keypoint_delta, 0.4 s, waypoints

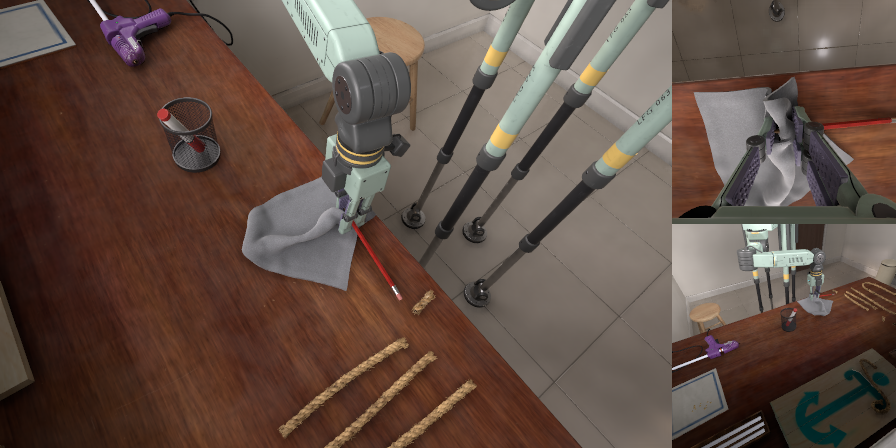R 71 534 362, 1 100 -2, 51 -3 -86, 20. Camera 1312, 8 84 54, 100 -10 0

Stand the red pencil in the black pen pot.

R496394510517501480482496478
